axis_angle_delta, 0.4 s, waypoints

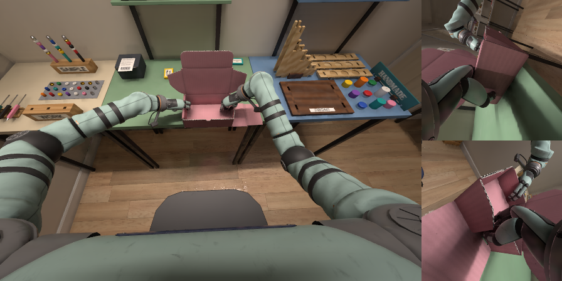R 553 -106 19, 27 -3 -96, -1 100 -4, 11, tips 14 33 103, 17 72 108, 7 42 106. L 560 98 24, 46 -21 -86, -7 96 -27, 2, tips 7 -38 99, 17 -51 103, 2 -54 106. Base. Camera 122 -2 546, 45 -3 -89, -4 -100 1

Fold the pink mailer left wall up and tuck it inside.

right position: 0.1 -0.1 -0.2; rotation: -0.46 0.84 0.29 0.8; gripper: 0.0; thumb: 0.1 1.1 -0.4; index: 0.1 0.0 0.0; middle: -0.3 -1.0 -0.5
left position: 0.1 0.0 -0.5; rotation: 0.44 0.60 0.67 1.0; gripper: 0.1; thumb: 1.0 -2.2 -1.2; index: 0.0 1.5 -0.7; middle: 0.1 1.7 -0.7
base: 0.0 0.0 0.0
